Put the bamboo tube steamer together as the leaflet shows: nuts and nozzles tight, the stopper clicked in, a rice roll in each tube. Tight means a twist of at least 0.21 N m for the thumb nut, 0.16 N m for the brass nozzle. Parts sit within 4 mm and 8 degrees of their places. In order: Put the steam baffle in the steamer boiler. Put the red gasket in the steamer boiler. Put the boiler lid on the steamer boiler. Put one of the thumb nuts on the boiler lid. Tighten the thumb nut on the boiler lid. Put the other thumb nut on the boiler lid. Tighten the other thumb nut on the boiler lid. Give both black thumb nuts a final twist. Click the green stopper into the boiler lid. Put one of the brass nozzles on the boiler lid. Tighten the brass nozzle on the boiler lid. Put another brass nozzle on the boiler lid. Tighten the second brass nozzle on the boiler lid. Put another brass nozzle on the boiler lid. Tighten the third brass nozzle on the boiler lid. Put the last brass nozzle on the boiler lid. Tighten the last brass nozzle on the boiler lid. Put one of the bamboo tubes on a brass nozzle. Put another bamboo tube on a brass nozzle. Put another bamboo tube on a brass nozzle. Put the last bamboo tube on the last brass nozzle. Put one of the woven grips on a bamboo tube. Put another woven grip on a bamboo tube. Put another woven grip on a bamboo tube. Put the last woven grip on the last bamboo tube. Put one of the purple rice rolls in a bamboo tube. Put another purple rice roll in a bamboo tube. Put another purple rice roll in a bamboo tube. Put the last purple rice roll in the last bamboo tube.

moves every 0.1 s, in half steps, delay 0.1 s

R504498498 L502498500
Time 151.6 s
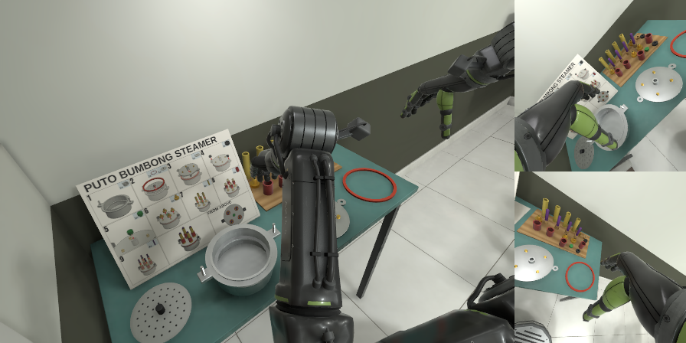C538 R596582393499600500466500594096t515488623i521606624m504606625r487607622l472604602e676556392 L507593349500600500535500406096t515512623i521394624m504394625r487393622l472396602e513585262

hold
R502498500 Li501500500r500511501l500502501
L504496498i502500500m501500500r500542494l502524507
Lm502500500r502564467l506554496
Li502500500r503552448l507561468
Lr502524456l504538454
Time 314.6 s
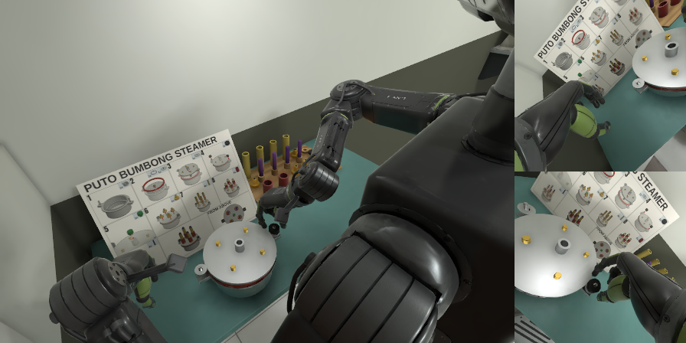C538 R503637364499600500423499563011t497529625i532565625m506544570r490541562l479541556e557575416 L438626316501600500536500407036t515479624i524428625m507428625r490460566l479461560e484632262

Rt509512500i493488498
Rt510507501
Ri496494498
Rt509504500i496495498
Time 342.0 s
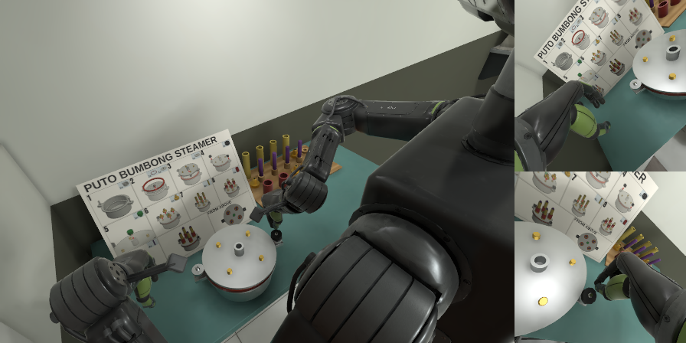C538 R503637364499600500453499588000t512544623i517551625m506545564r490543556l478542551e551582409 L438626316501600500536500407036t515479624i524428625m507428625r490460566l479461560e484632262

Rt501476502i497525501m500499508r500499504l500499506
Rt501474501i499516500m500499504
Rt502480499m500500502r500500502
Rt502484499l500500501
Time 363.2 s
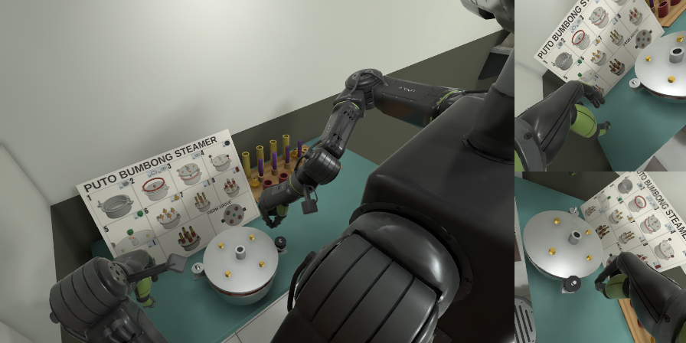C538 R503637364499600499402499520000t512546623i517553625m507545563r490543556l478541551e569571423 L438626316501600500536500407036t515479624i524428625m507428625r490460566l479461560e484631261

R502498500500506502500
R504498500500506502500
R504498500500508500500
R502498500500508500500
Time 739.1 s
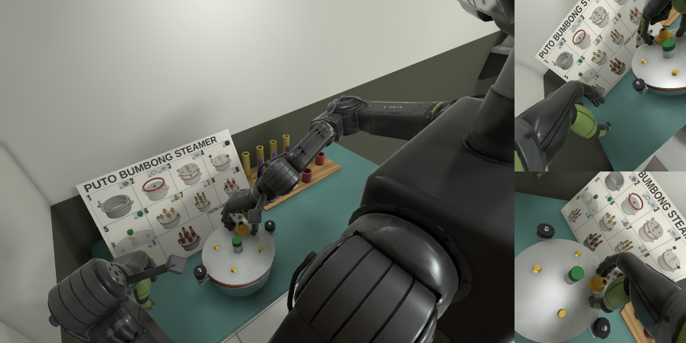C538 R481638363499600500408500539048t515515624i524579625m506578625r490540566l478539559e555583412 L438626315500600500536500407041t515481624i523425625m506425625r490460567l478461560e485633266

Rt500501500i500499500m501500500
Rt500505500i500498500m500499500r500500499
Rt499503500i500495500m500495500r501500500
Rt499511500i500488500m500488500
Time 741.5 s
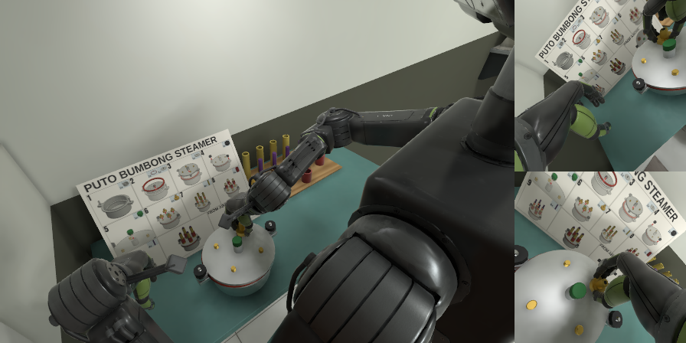C538 R481638362499600500435500576023t512528624i525563625m507568626r490543556l479542551e547588403 L438626315500600500536500407041t515481624i523425625m506425625r490460566l478461560e485633266

R504498502500508500500
R504498502500508498500i498493498
R504498502500508498500
R504498502500508500500
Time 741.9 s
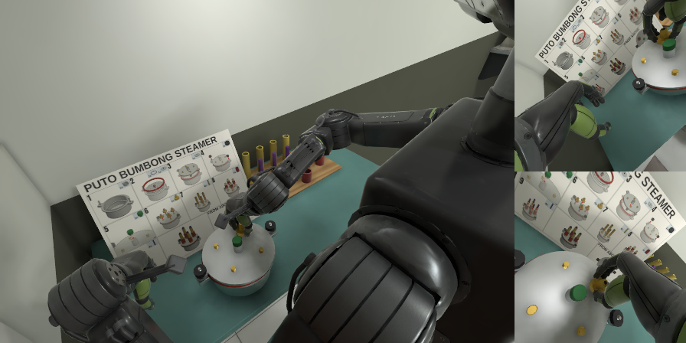C538 R481638363499600500439500579023t511528624i525563625m507568626r489544555l479542551e546588402 L438626315500600500536500407041t515481624i523425625m506425625r490460566l478461560e485633266

R506498502500508500500
R506498502500508500500
R504498502500508498500
R504498502500508498500
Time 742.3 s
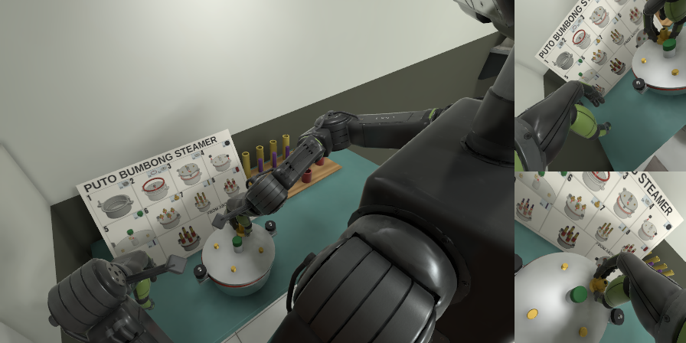C538 R481638363499600500443499582022t510528624i525563625m507568626r489544555l479542551e546589401 L438626315500600500536500407041t515481624i523425625m506425625r490460566l478461560e485633266

R504498502500508500500
R504498502500508500500
R504498502500508500500
R504498502500508500500
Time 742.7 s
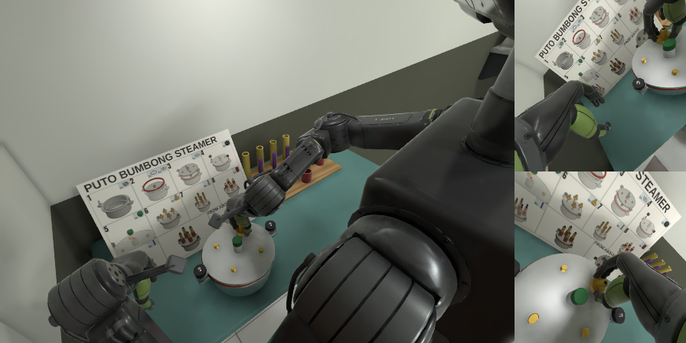C538 R481638363499600500447499585022t509528624i525563625m507568626r489544555l479542551e545589400 L438626315500600500536500407041t515481624i523425625m506425625r490460566l478461560e485633266

R506498502500508500500t509516496
R506498502500508498500
R504498502500508498500e494496494
R504498502500508500500
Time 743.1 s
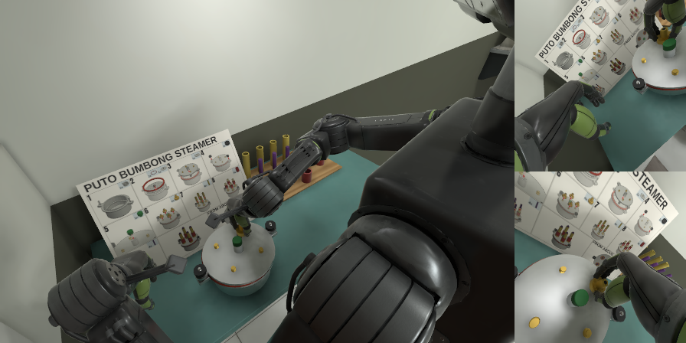C538 R481638363499600500451499587022t509528624i525563625m507568626r489544555l479542551e544590399 L438626315500600500536500407041t515481624i523425625m506425625r490460566l478461560e485633266

R504498500500498500500
hold
hold
hold
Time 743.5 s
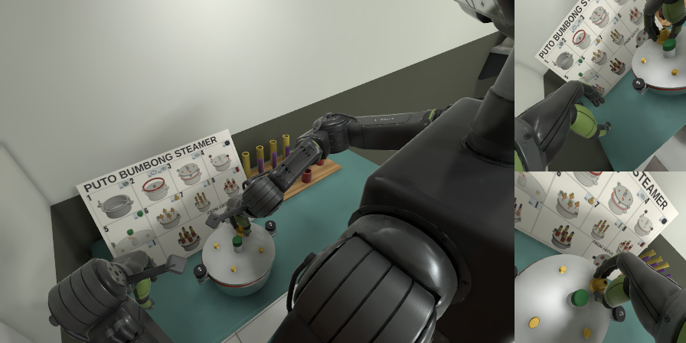C538 R481638363499600500450499587022t510528624i525563625m507568626r489544555l479542551e544589399 L438626315500600500536500407041t515481624i523425625m506425625r490460566l478461560e485633266

hold
Rt506510498i498496499m499492498
R506496502t501502500i500499500m500498500
Rt500498500i500502500m500502500
Rt500496500i500503500m500504500
Rt501493500i500507500m500507499r500499501l500499501
R504498500t503489500i500513500m500509499r500498505l500498504
Rt504492500i499513500m500506499l500497505
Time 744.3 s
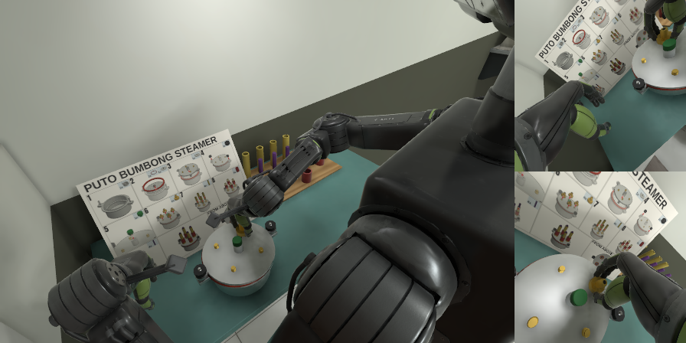C538 R481638363499600500451499587031t510524624i525568625m506572626r489543556l479542551e544589399 L438626315500600500536500407041t515481624i523425625m506425625r490460566l478461560e485633266

Ri499507500r501499505l500498506
Rt502499500i499500500r501499505l500499505
R500498498r500499505
Rt501500500m500499500r500499504l500500502
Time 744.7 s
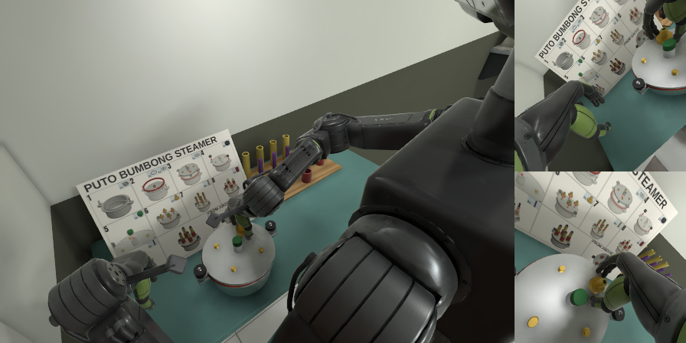C538 R481638363499600500451499587047t514517624i524579625m506578626r490541562l479539558e544589399 L438626315500600500536500407041t515481624i523425625m506425625r490460566l478461560e485633266

hold
hold
R504490500t501499500i500501500
R504480500m500501500
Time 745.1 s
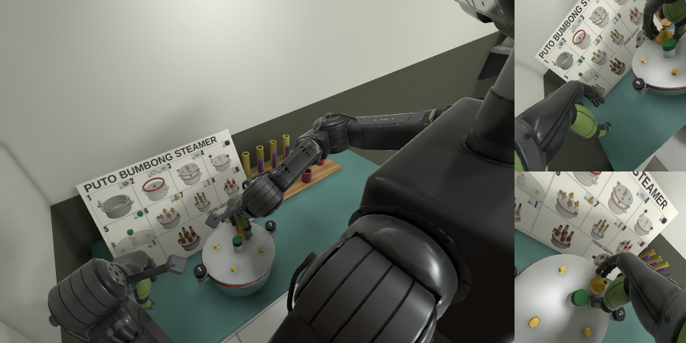C538 R481638363499600500451500587046t514516624i524577625m506577625r490540566l479539559e544589399 L438626315500600500536500407041t515481624i523425625m506425625r490460566l478461560e485633266

R504472502
R506468504t500494500i500506500m500506500e496478506
R509464512
R513462517m500505500e505464520
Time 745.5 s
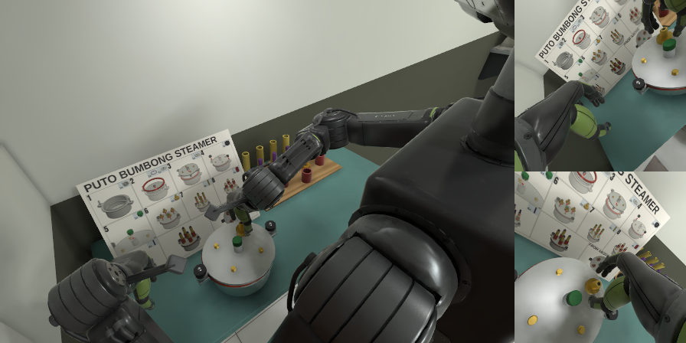C538 R482632363499600500451499587053t515513624i524581625m506581626r490540566l479539559e544586400 L438625315500600500536500407041t515481624i523425625m506425625r490460566l478461560e485633266

R515464519t500494500i499505500m500506500e507452526
R515468519500500502500e507450524
R513478515t500495500i500505500m500505500e507462518
R508484510
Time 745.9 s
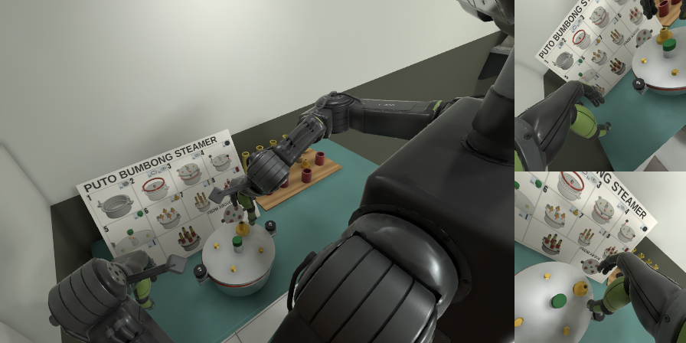C538 R484625367498600500451499587065t515507624i523587625m507587626r490540566l479539559e545577404 L438626315500600500536500407041t515481624i523425625m506425625r490460566l478461560e485633266

R506490506e502486506
Ri500501500
hold
hold
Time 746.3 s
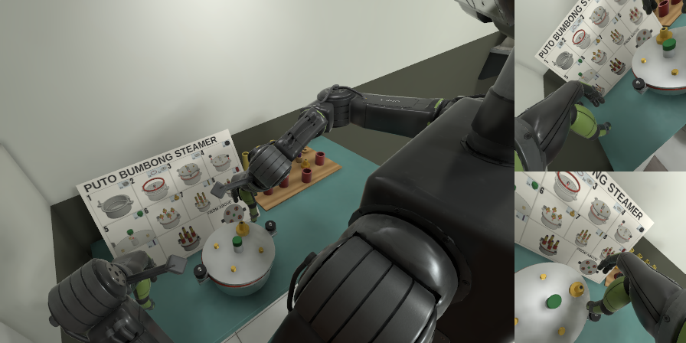C538 R485624368498600500451499587070t515505624i524589625m507589625r490540566l479539559e546574406 L438626315500600500536500407041t515481624i523425625m506425625r490460566l478461560e485633266

hold
hold
hold
R504500500
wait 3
Rt500499500i499501500m500499500
Rt500496501i498505501m499487497
Rt500490501i495511500m498465480
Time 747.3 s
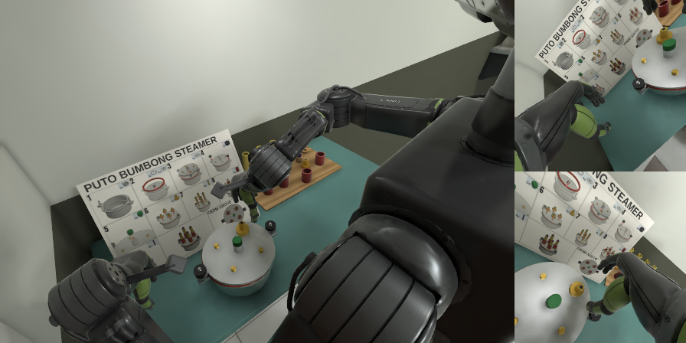C538 R485624368499600500451499587070t515504624i524589625m507589625r490540566l479539559e546574406 L438626315500600500536500407041t515481624i523425625m506425625r490460566l478461560e485633266

Rt500486499i494511499m499459462
Rt501488498i494510498m501470458
Rt500493498i496506498
hold
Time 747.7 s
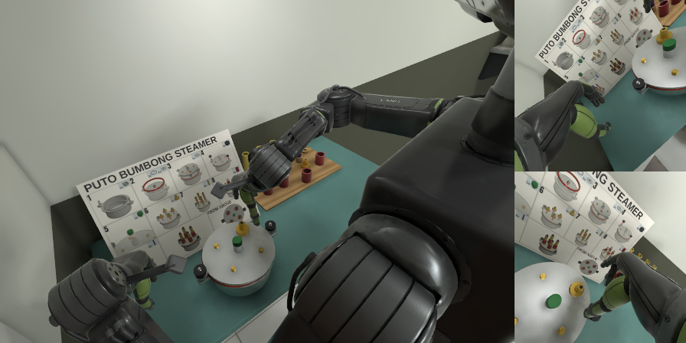C538 R485624368499600500451499587068t515491624i517602625m505546590r490540566l479539559e546574406 L438626315500600500536500407041t515481624i523425625m506425625r490460566l478461560e485633266

Rm500499494
Rm500500495
hold
hold
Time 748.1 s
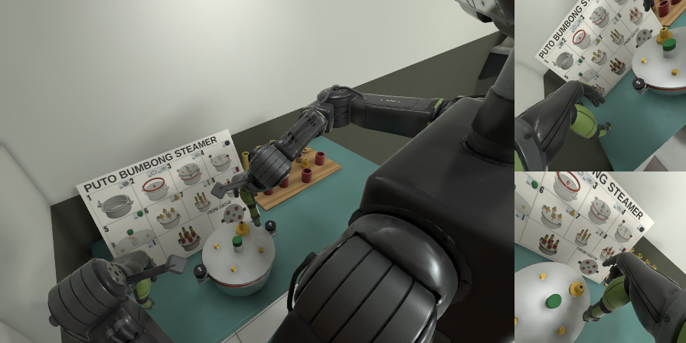C538 R485624368499600500451499587071t515488623i515605624m506543576r490540566l479539559e546574406 L438626315500600500536500407041t515481624i523425625m506425625r490460566l478461560e485633266

hold
hold
R517496513498504500500t500503501i500497501e509484512
R529494531498510500500t501509502i500491502e519468523
R540494546500516500500i500490502e527456531
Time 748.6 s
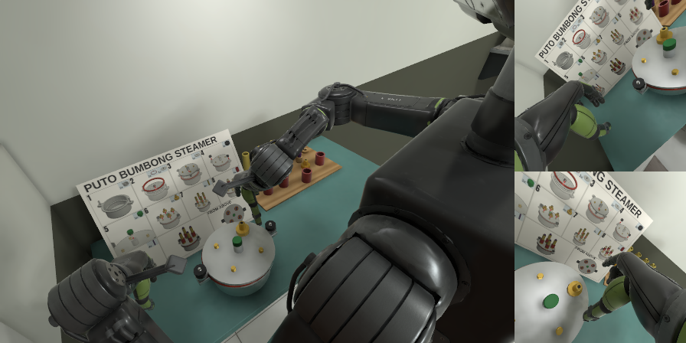C538 R487624370499600500453500588069t515489623i515604624m506543574r490540566l479539559e547573407 L438626315500600500536500407041t515481624i523425625m506425625r490460566l478461560e485633266

R549494558500518500500t500507501e538462536
R555494567500522498500t500510500i500495500e548466542
R561492571500524498500t500510500i500490500e554460540
R564490575500526500500t500509500i500489500e558450537
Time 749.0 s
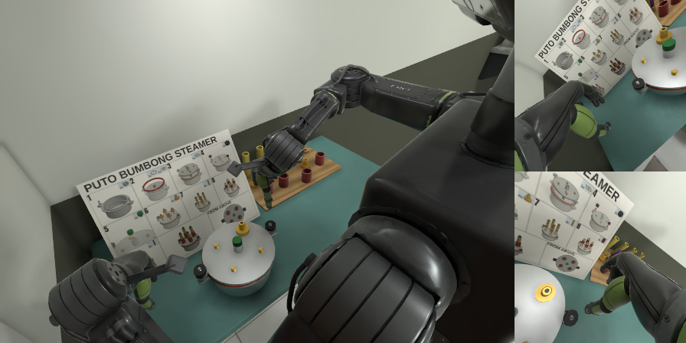C538 R497623383499600500466500594052t515501625i515593626m506543574r490540566l479539559e555565415 L438625315500600500536500407041t515481624i523425625m506425625r490460566l478461560e484634266

R564492579498526498500t500509500i500489500e564462535
R556494579500528498500t500509500i500491500
R548502580500530498500t500509500i500496500
R544502578500532500500t500502500i500495500
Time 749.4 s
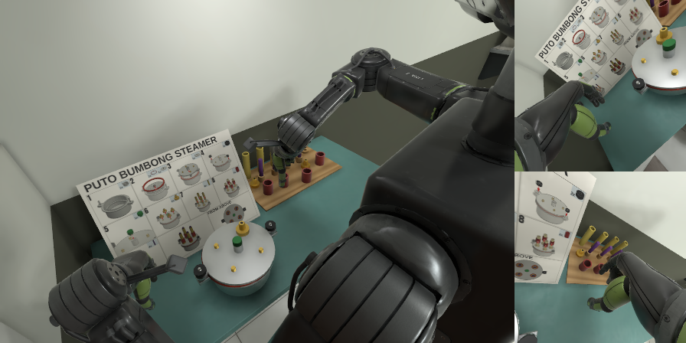C538 R509622400499600500486500599034t515513625i515580626m506543574r490540566l479539559e569557423 L438626315500600500536500407041t515481624i523425625m506425625r490460566l478461560e485633266

R542504578500532500500t500501499i500495499e551500520
R542504580500532500500t500502500i500496500
R542504584502532500500t500503500i500497500
R544506582502534498500t500504500
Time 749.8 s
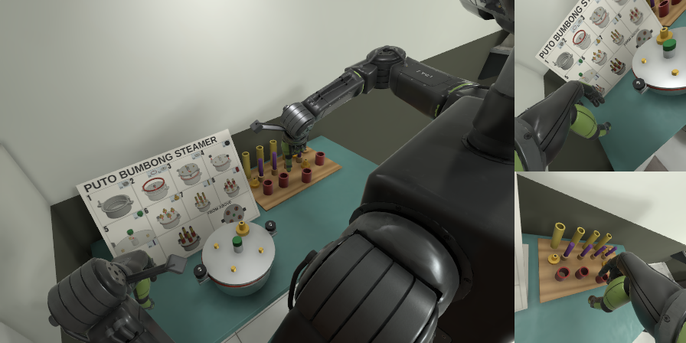C538 R518623418499600499510501599029t515516625i515575625m506543574r490540566l479539559e580558427 L438625315500600500536500407041t515481624i523425625m506425625r490460566l478461560e485633265

R544504580500534500500t500505500i500497500
R544502580500532500500t500501500i500499500e542500508
R546502580502532500500t500505499i500494499m500500499r500500499l500500499
R546502580502534500500t500504500i500497500m500501500r500500501l500500501
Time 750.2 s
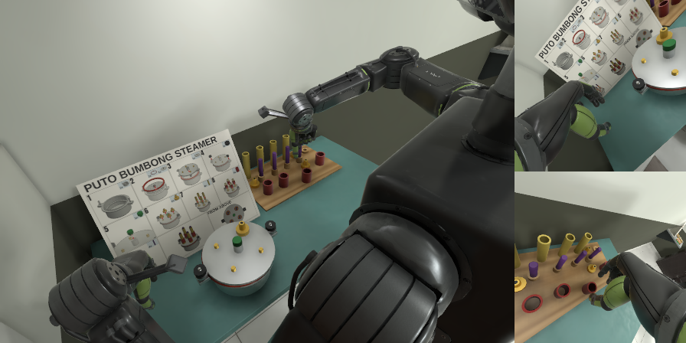C538 R527624436499600499534501594024t515519625i516573626m506543574r490540566l479539559e590559430 L438626315500600500536500407041t515481624i523425625m506425625r490460566l478461560e485633266

R544504578500534500500t500504499i500497499r500500499l501500500
R542508576500532500500t499503500i499498500m500500501r500500501l500500501e514504501
R537514568502530500500t500502500i500497500r500500499l500500499
R526526549502520500500t500506499i500494499m500500498r500500498l500500498
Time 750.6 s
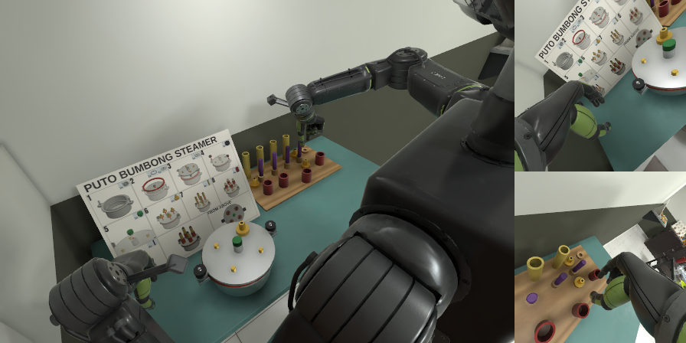C538 R536626453500600500556501583017t515524624i515569625m506543574r490540566l479539560e596560430 L438626315500600500536500407041t515481624i523425625m506425625r490460566l478461560e484634266

R513538525t500501500i500499500m500501500r500500501l500500499
R506544508t500505499i500496499m500500499r500500499
R502544500t500498501i500503501m500500502r500500501l500500501
R502542498l500500501
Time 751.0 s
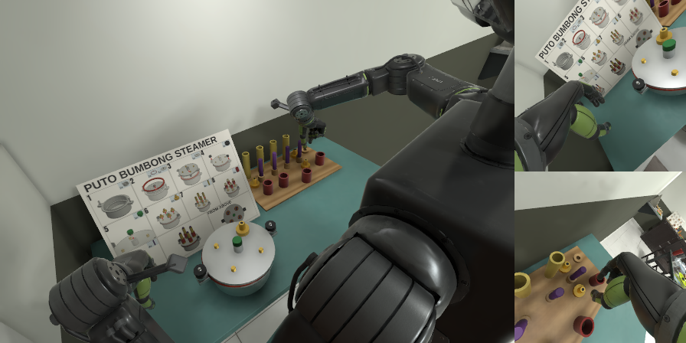C538 R539635458500600500561500579012t515528624i515566625m506544573r490540565l479539559e597564431 L438625315500600500536500407041t515481624i523425625m506425625r490460566l478461560e484634266

R502538498m500500501r500500501
R502530498e490510498
R500522498
hold
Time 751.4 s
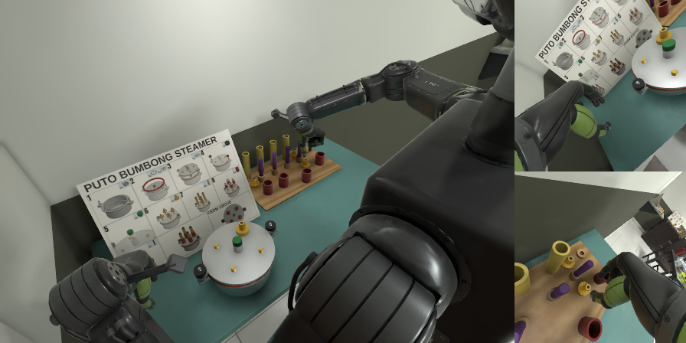C538 R539643458500600500561500579015t515526625i516569625m506543574r490540566l479539559e595568430 L438625315500600500536500407041t515481624i523425625m506425625r490460566l478461560e484634266

R502502498
hold
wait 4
R500498498
hold
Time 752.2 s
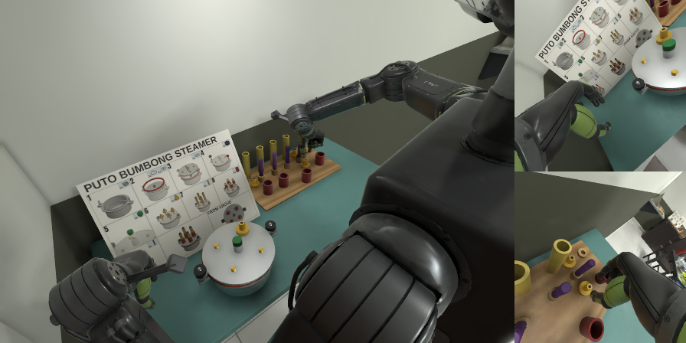C538 R539643458500600500561500579015t515526625i516569625m506543574r490540566l479539559e595569430 L438625315500600500536500407041t515481624i523425625m506425625r490460566l478461560e485633266

hold
hold
R502502500
R500506500
R498512500
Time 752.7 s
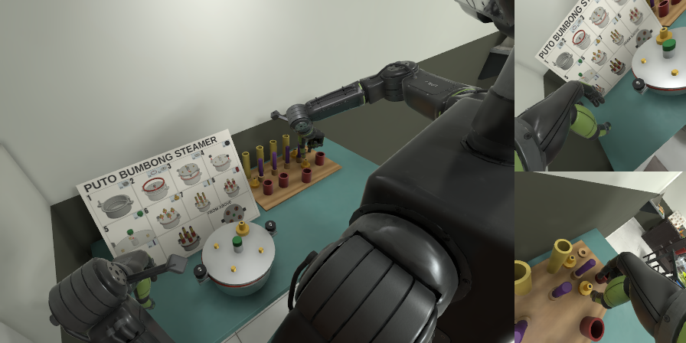C538 R538644458500600500561500579015t515526625i516569625m506543574r490540566l479539559e595569430 L438625315500600500536500407041t515481624i523425625m506425625r490460566l478461560e485633266

R498514500
R500516500
R502518500
R502520500
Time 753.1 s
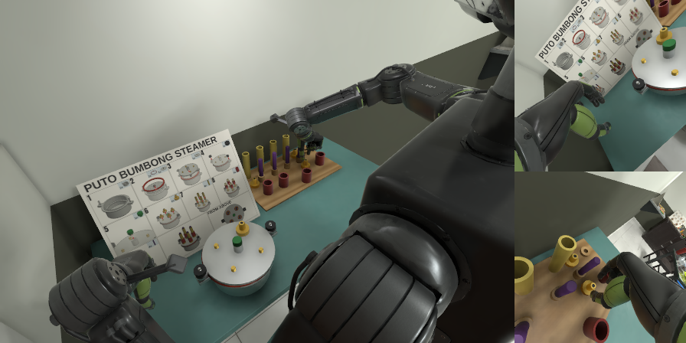C538 R538647458500600500561500579015t515526625i516569625m506543574r490540566l479539559e593571430 L438625315500600500536500407041t515481624i523425625m506425625r490460566l478461560e485633266

R502520498
R502516498
R504514500
R504512500
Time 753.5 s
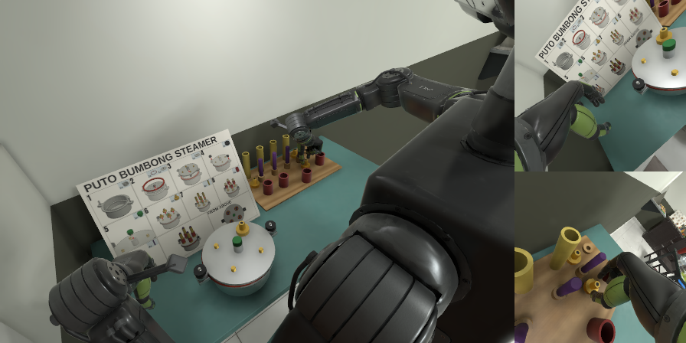C538 R538652458500600500561500579015t515526625i516569625m506543574r490540566l479539559e593573430 L438625315500600500536500407041t515481624i523425625m506425625r490460566l478461560e485633266

R502508498
R500502498
hold
hold
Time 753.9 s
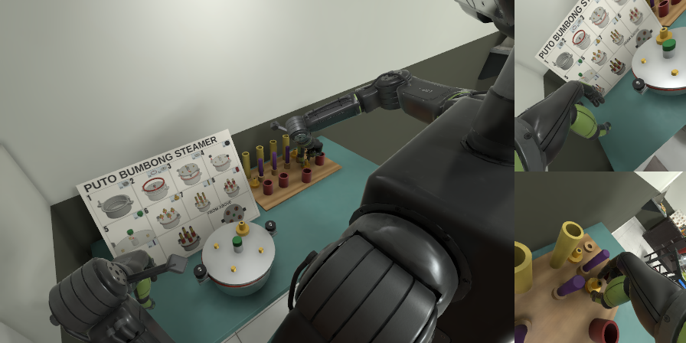C538 R538654458500600500561500579015t515526625i516569625m506543574r490540566l479539559e592574429 L438625315500600500536500407041t515481624i523425625m506425625r490460566l478461560e485633266

R500498498t500501500i500499500
Rt500506499i500495499m500500499r500500499
R500498500t500502500i500497500m500501500r500500501
Rt500505499i500496499m500500499r500500499
Rt500499500i500501500m500500501r500500501
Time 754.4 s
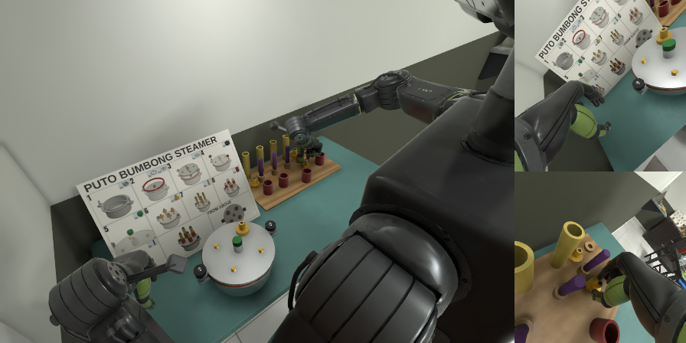C538 R538654458500600500561500579011t515529624i516566625m506544574r490540566l479539559e592574429 L438625315500600500536500407041t515481624i523425625m506425625r490460566l478461560e485633266

Ri499500500
Rt500503501i500498501
Rt500503500
Rt500504500i500495500
Rt500501500i500498500
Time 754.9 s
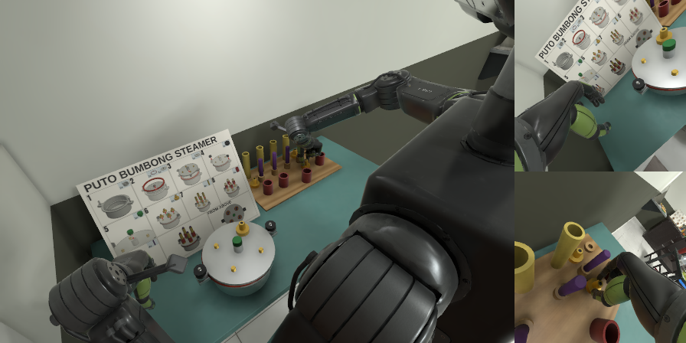C538 R537654458500600500561500579008t515531625i516564626m506543574r490540566l479539559e592574429 L438625315500600500536500407041t515481624i523425625m506425625r490460566l478461560e485633266

Rt500505499i500494498m500500499r500500499l500500499
Rt500509497i501491497m500500497r500500497l500500497
Rt500506498i501494498
Rm500500497r500500497
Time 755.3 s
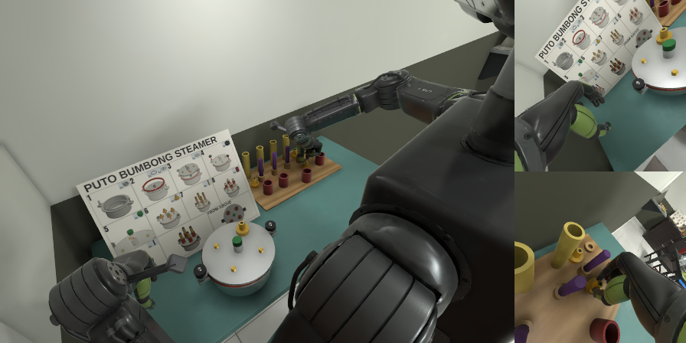C538 R538654458500600500561500579004t515534624i515561625m506544573r490540565l479539558e592574429 L438625315500600500536500407041t515481624i523425625m506425625r490460566l478461560e485633266

Rt501506499i501494499m500500497r500500497l501501498
Rm500500497r500500497l501501498
Rm500500497r500500497l500501498
Rt501507498i501493498m500500497r500500497l500500498
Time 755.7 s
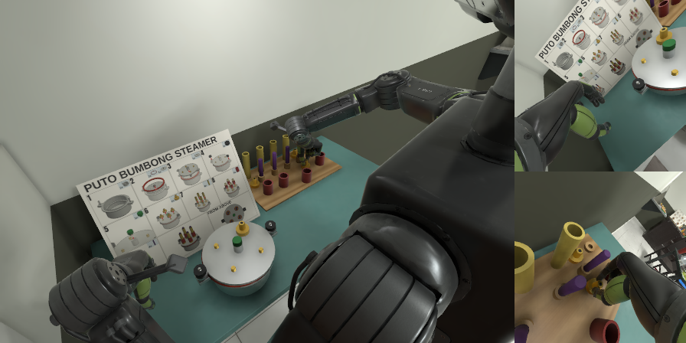C538 R538654458500600500561500579004t515533624i516561626m507544569r490540561l479540555e592574429 L438625315500600500536500407041t515481624i523425625m506425625r490460566l478461560e485633266

Rm500500497l500500498
Rm500500497r500501498l500501498
hold
hold
Rm500501499r500501499
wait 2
R502494498
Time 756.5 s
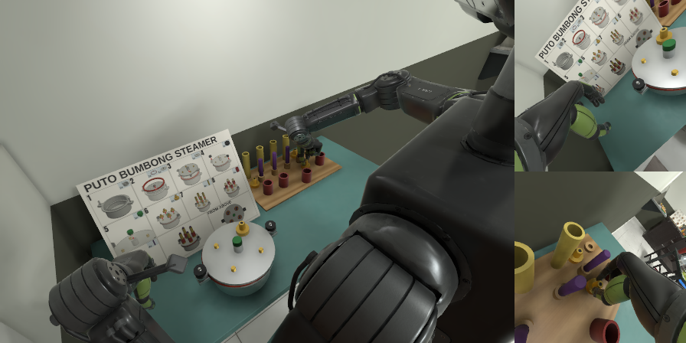C538 R538654458500600500561500579004t515534624i516561626m507545564r490542558l479541552e592574429 L438625315500600500536500407041t515481624i523425625m506425625r490460566l478461560e485633266

R502490498
R500484500
R500480500
R502478498
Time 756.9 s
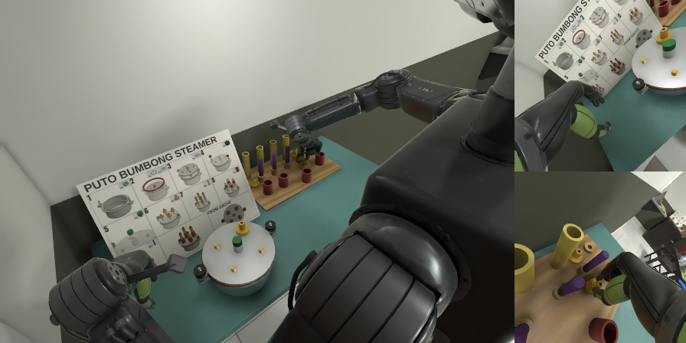C538 R537652458499600500561500579004t515534624i516561626m507545564r490542557l479541552e592574429 L438625315500600500536500407041t515481624i523425625m506425625r490460566l478461560e485633266

R502476498t501508498r499501499
R502474500t501509497i501492497m500500499l500500499e498484502
R502476500t501510497i501491497
R502484498t501511497i501490497r500501499
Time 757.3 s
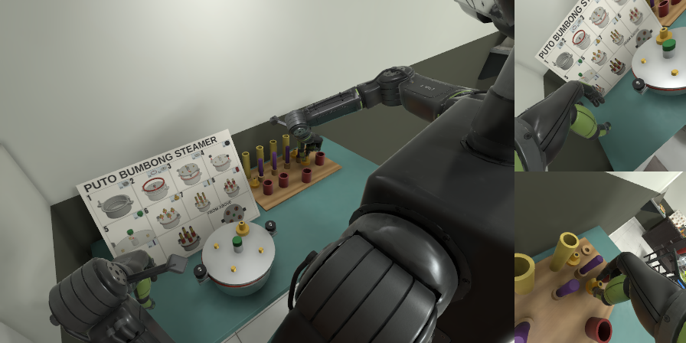C538 R537648458500600500561500579004t515534624i516561625m507545564r490542557l479541552e593571430 L438625315500600500536500407041t515481624i523425625m506425625r490460566l478461560e485633266

Rm500500499
Rl500501500
hold
hold
